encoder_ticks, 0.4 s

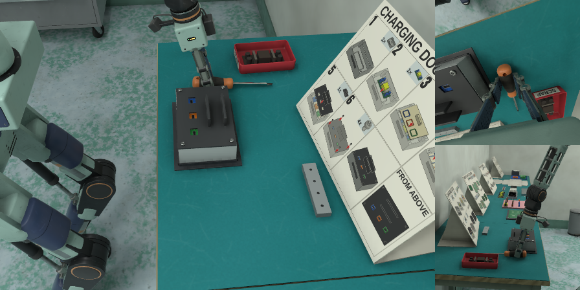R joints -13 35 4 122 -31 13 -133, 482 119 30, 23 -1 -97, 1 100 0, 31. Torso joints 356. Base. Camera 435 -707 687, 6 67 -74, 100 -8 0
1895,2441,2098,3431,1696,2195,537,31,356,0,0,2048

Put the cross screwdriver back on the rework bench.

1895,2441,2098,3431,1696,2195,537,51,356,0,0,2048
